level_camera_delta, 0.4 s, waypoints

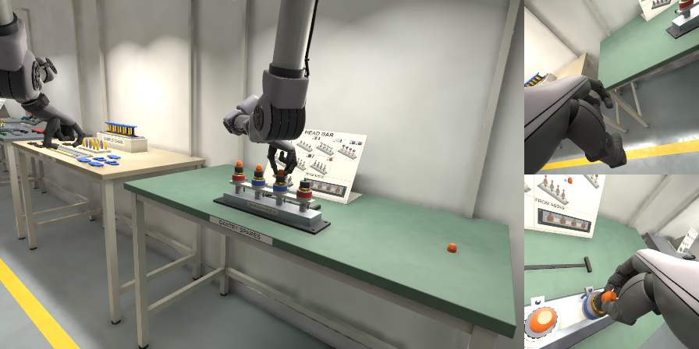R 73 219 989, 0 100 0, 99 0 13, 12, tips 14 33 123, 22 61 124, 5 61 124, -12 43 55, -28 40 51. L -598 170 934, 0 100 0, -35 0 -94, 26, tips 16 -18 109, 23 -75 110, 5 -43 74, -11 -40 66, -27 -38 59. Base. Camera 1235, 1 23 97, 100 -5 0

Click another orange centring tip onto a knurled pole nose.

R499499499500500500499t500499500i500500500m500500499r500500500l500500501 L500500500500500500501t500500500i500500500m500500499r500500500l500500500 B500500500
